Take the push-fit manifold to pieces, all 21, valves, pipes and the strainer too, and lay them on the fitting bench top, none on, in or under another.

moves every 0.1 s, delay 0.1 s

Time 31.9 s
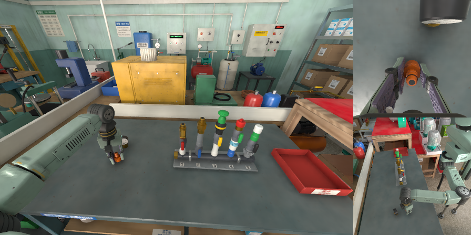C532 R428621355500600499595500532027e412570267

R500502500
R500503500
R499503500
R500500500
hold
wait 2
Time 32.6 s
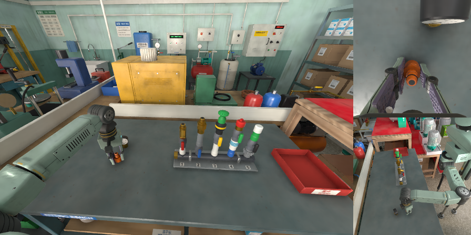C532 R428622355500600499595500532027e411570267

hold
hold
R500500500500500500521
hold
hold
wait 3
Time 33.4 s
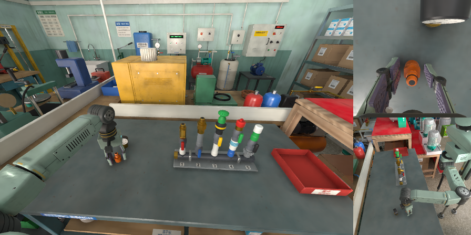C532 R428622355500600499595500532048e411570267

hold
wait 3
R500495500
R500488500
R500481500
R500475500
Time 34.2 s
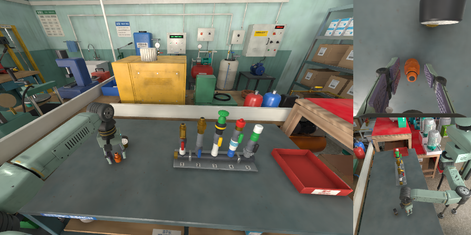C532 R428618355500600500595500532048e412569267

R500468500
R502463500
R510458497
R519456494
R529461493500501500500
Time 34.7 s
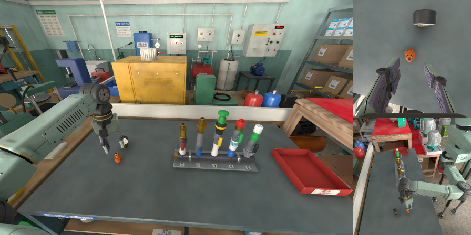C532 R431598354500600500595500532048e414560268

R537469493500503500500
R542473493500504500500
R544475492500505500500
R544476490500507500500
R543477490499508499512
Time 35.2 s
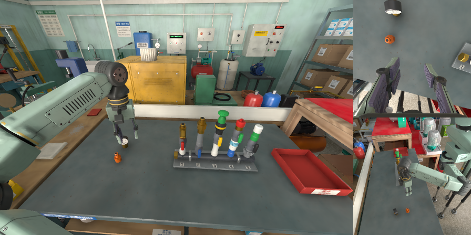C532 R452581350499600501597500525048e417549270

R542477492499508499500
R542477493500508499500e513482513
R544476492500508500500
R544475491500508500500
R546477491499509499500
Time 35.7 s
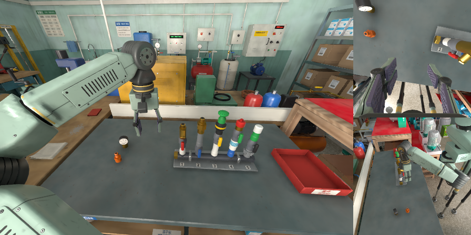C532 R476568345499600500599501510060e424540277

R547480492499508499500
R546484493500507499500e521483517
R547486494500506499500
R547488495500505499500e523491525
R545492496500504500500e522498530
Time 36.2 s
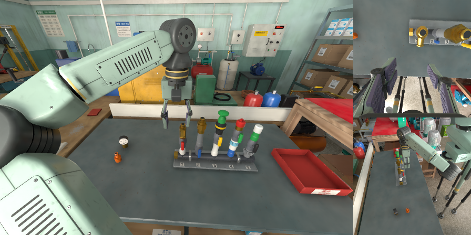C532 R501558341500600500600500497060e435531286

R543495498
R542496498e525498525
R539498497500500499500e524504526
R537500497
R535500498e523498518
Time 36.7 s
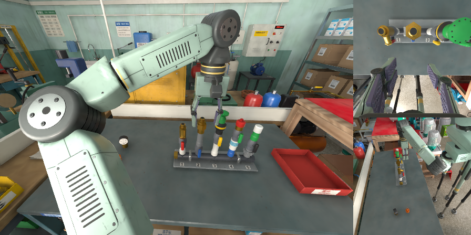C532 R524556339500600500600500494060e448530301

R533499498e524503522
R530499504
R525500511
R518501516
R512501520
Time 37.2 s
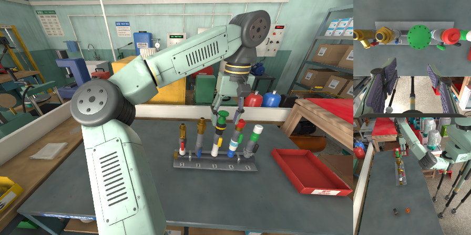C532 R541556341500600500600500494060e462530311

R506502521
R502502520
R501503518
R500504515
R500506511
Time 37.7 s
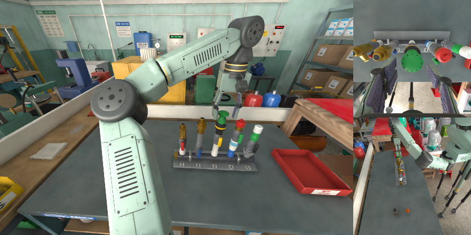C532 R543557352500600500600500494060e468531315

R500508507
R500508504
R500507502
R500504500
hold
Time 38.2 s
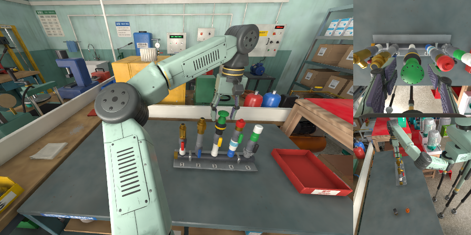C532 R543561355500600500600500494060e468534317

hold
hold
R500500500500500500468
hold
R500501500
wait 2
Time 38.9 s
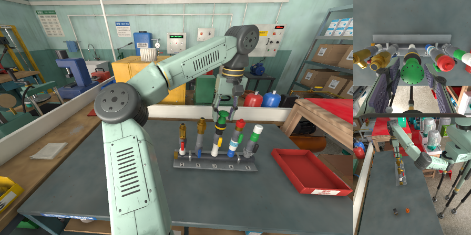C532 R543561355500600500600500494043e468534317

hold
hold
hold
hold
hold
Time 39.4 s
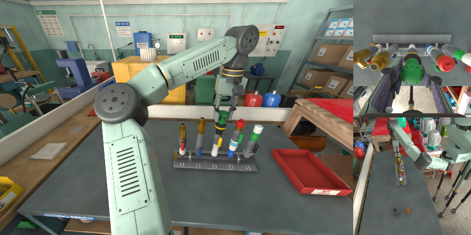C532 R543562355500600500600500494037e468534317

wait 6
R500499500
R500498500
R500497500
R499496500
R499495499
R500494499
R500494499
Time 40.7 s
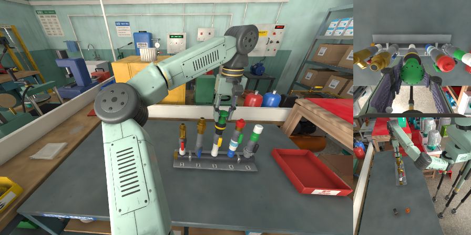C532 R543561355501600500600499494037e468534316

R500498500
R499498500
R499496500
R500496500
R501496500
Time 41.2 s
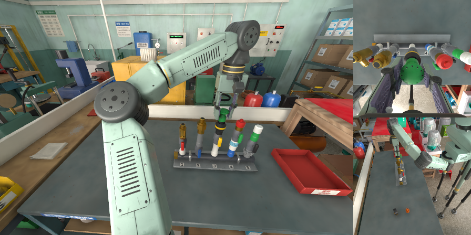C532 R543559355500600500600500494037e469533316

R501496500
R500495500
R499495500
R499495500
R500497500
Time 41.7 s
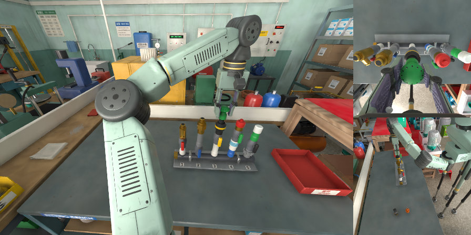C532 R543556355500600500600500494037e470532316

hold
hold
hold
R497496498
R493494495
R487496490
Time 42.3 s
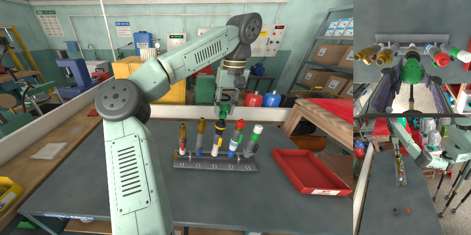C532 R542555354500600500600500494037e470531316

R482499485
R478500481
R474501479
R466504478
R459506480e463509479
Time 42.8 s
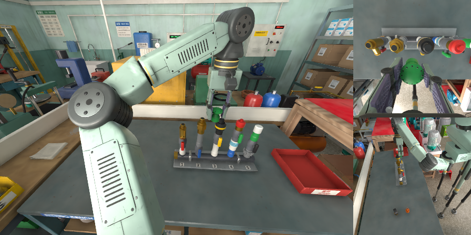C532 R532554346500600501600500494037e458532310

R455507485499499500500
R453509490499498500500
R453510494499496501500
R452511496499495501500e469507469
R452511496499495501500e471501461
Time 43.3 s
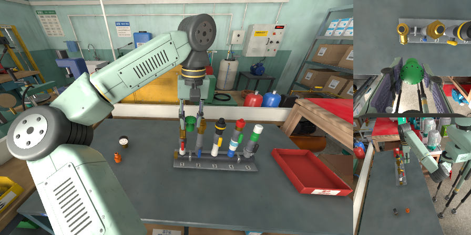C532 R508558338501600501600499497037e438539298

R453511495499494500500
R452512495500493500500e476507463
R453513495500492501500e479501459
R455516495500492501500
R458520496500493500500e485507467
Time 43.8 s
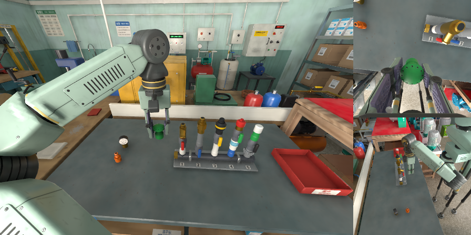C532 R481565336501600500600499510037e423542277

R455522498499492500500e488503462
R453519497500492501500
R454520496501493501500e488513472
R455524496500494500500e492504468
R456524497500494500500
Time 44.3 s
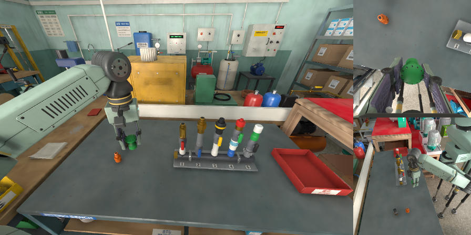C532 R457576334500600500597500524037e416547260

R458523497500495501500e494511478
R461525498500496501500
R465527498
R473529498
R480532498
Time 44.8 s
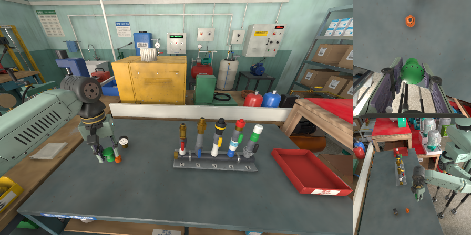C532 R435590332501600500595499531037e412554249

R488531498
R493532498
R495529499500499500500
R497525499
R498520499
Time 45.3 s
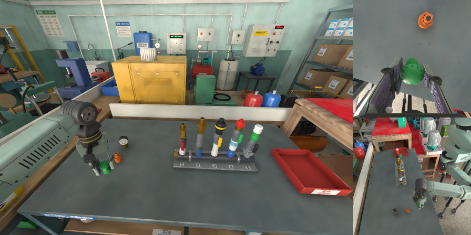C532 R428608331500600499595500532037e410564245

R499518499
R500513499
R500509499
R500504500
hold
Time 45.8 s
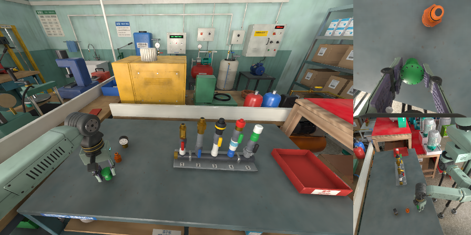C532 R427616331500600499595500532037e409569244

hold
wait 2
R500501501
hold
R500502500
R500502500
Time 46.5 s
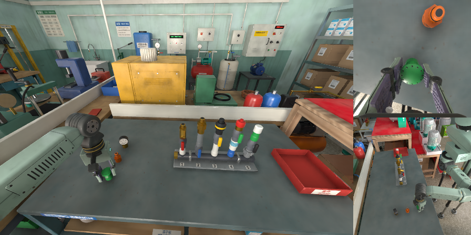C532 R427617331500600500595500532037e409569244

R499503500
R499503500
R500502499
R501502499
R500502500
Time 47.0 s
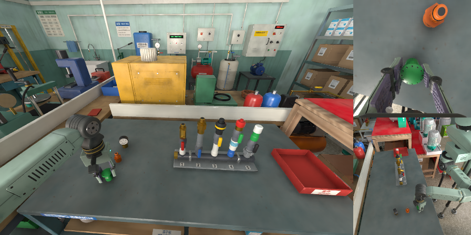C532 R427618331500600500595500532037e409570244

R500502501
R500503501
R500500500
hold
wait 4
R500500500500500500519
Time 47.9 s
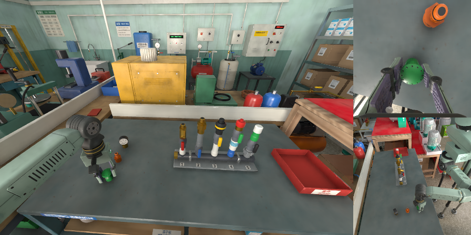C532 R427619331500600500595500532037e409570244

hold
hold
hold
hold
hold
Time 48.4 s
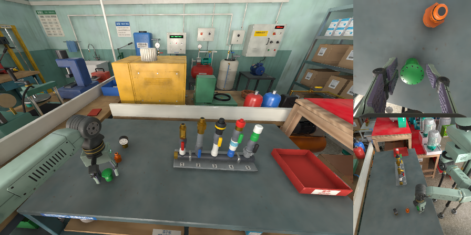C532 R427619331500600500595500532056e409570244

hold
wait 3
R500495500
R499488500
R499481500
R499474500
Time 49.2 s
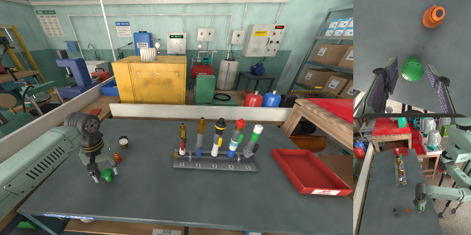C532 R427615331500600500595500532056e409568244

R500467501e504478502
R503461502e508465501
R513459502
R524457502e509470507
R534464503500501500500
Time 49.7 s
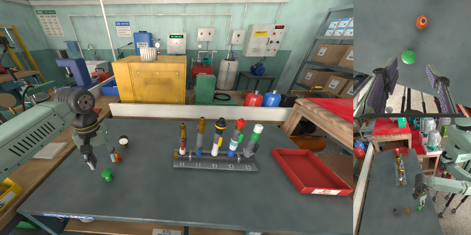C532 R430595332500600500595500532056e412555245

R542471504500502500500
R545477505500504500500
R546479504500505500500
R547478504500505499500e506491527
R547478505500506499496e506495532
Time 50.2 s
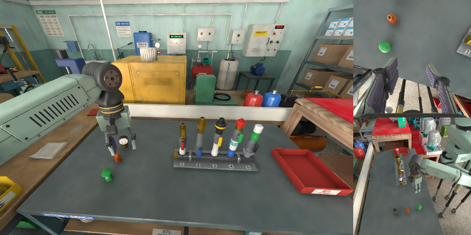C532 R454580334499600500596501526056e417543254

R546477505500507499500e508496534
R546477503500508500500
R546478502500508500500
R547479503499508499500e517490534
R548481504499508499500
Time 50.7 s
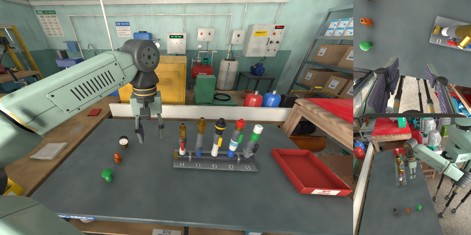C532 R479568336499600500599501513052e423538270

R549483504500508499500
R551485502500507500500
R553485502500507500500e529488533
R551490504500506499500e529495536
R549494507501505499500e530497534
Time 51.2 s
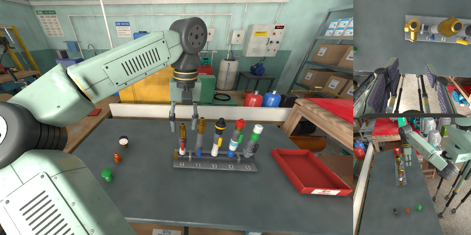C532 R507558337499600499600501499052e436531289

R547496507501503499500e531502536
R547497505500502499500
R544499505
R542499505501501500500e533500524
R539498505e533506526
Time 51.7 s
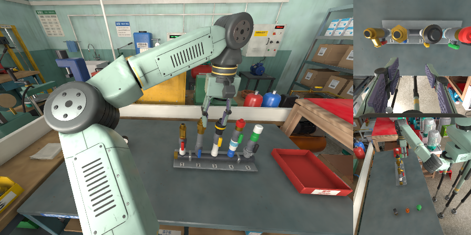C532 R533557340500600499600500494052e454530306

R537498506
R534500510
R530502513
R526503516
R523504517
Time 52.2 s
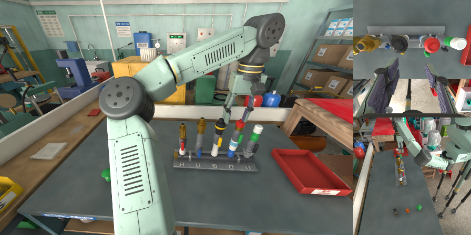C532 R552557346500600500600500494052e472530316

R520507516
R517510515
R512514510
R508516505
R504516502
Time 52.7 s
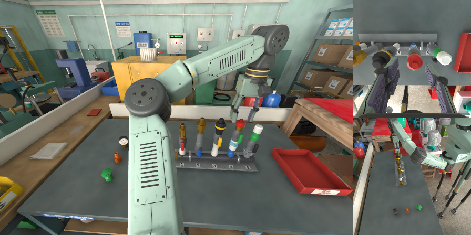C532 R561562353500600500600500494052e483532320

R501515501
R500513500
R500511500
R500509500
R500507500
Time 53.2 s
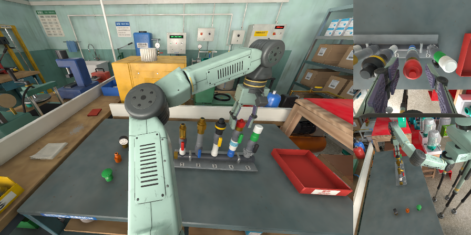C532 R562570353500600500600500494052e481536322

hold
hold
R500500500
hold
R500500500500500500470
hold
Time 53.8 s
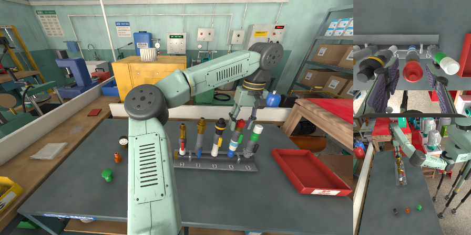C532 R562571353500600500600500494052e481537323

hold
hold
hold
hold
hold
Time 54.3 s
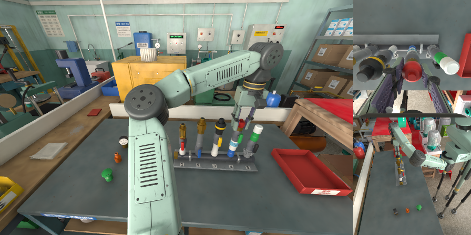C532 R562571353500600500600500494032e481537323

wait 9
R500499500
R500498500
R500497500
R500496500
R500495500
R500494500
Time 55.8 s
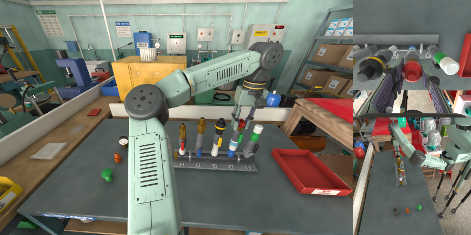C532 R562571353500600500600500494031e481537322

R500493500
R500496500
R500498500
R499497500
R499496500
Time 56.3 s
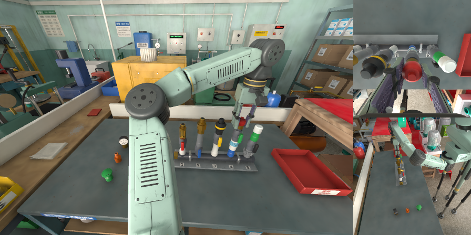C532 R562569353500600500600500494031e481536322

R500495500
R500494500
R500494500
R501495500
R502496501
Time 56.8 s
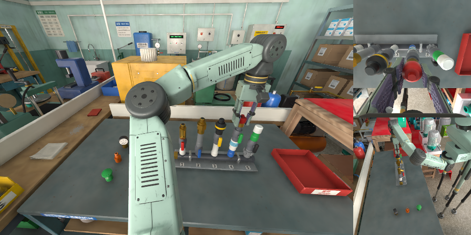C532 R562566353500600500600500494031e482535322

R501497501
hold
hold
hold
R500495500
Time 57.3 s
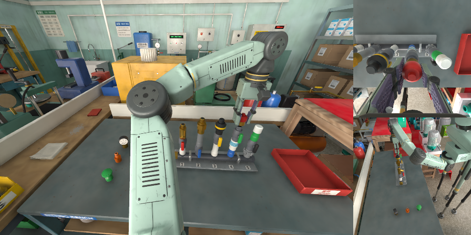C532 R562565353500600500600500494031e483534322

R500489499
R499482499
R496478500
R484482502
R469488504e479495491
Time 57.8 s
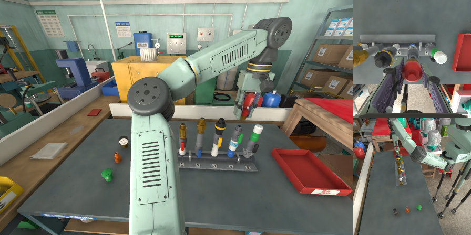C532 R560557353500600500600500493031e484532320

R457494506
R451498507
R451501508499499500500
R452501507
R450500507500498501500
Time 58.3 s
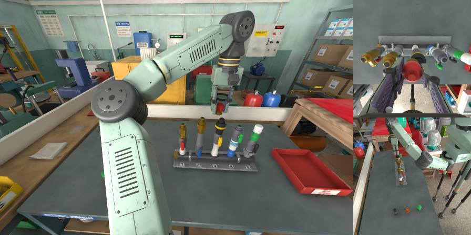C532 R536554357501600500600499494031e468532315

R449500507500497501500
R451503509499497501500e471505486
R452507511499497500500
R454514511500496500500
R455520510500495501500
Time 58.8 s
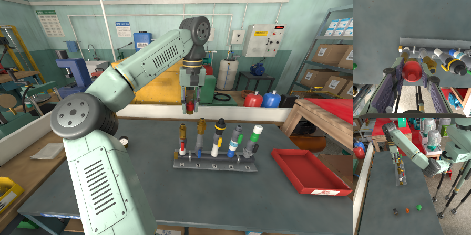C532 R509557362501600500600499500031e451536308

R456522510500496501500
R457523510500496500500
R458525511500496500500e479513486
R459525512500496501500e483503482
R459525511501496501500
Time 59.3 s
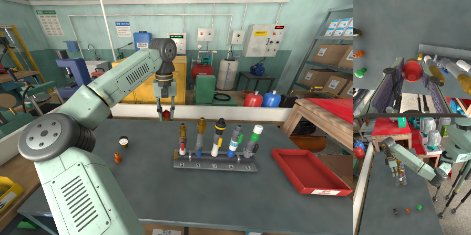C532 R486570368501600499600499508031e438545302

R459525509501496500500e483510486
R459527511500497500500
R459529513500497500500
R462531513
R468531511501499501500
